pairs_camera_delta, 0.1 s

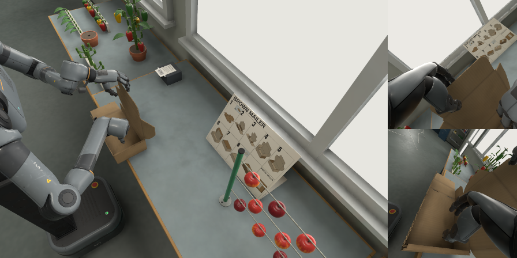R -351 33 1192, -2 59 80, -29 -77 56, 49, tips 17 14 124, 27 80 125, 6 80 124, -16 80 121. L -334 -175 1116, 27 49 83, -89 46 2, 43, tips 17 -17 123, 26 -76 125, 6 -76 125, -15 -77 121. Base. Camera 1895, 2 -60 -80

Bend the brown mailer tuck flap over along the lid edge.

R: position x=-8 y=+5 z=+31 rotation rx=+0.5 ry=+1.6 rz=+1.3 grip=-1 thumb thumb_x=+0 thumb_y=+0 thumb_z=+0 index index_x=+0 index_y=+0 index_z=+0 middle middle_x=+0 middle_y=+1 middle_z=+0 ring ring_x=+0 ring_y=+0 ring_z=+0 | L: position x=+0 y=+0 z=+0 thumb thumb_x=+0 thumb_y=+0 thumb_z=+0 index index_x=+0 index_y=+0 index_z=+0 middle middle_x=+0 middle_y=+0 middle_z=+0 ring ring_x=+0 ring_y=+0 ring_z=+0 | base forward=+0 left=+0 turn_left=+0.0
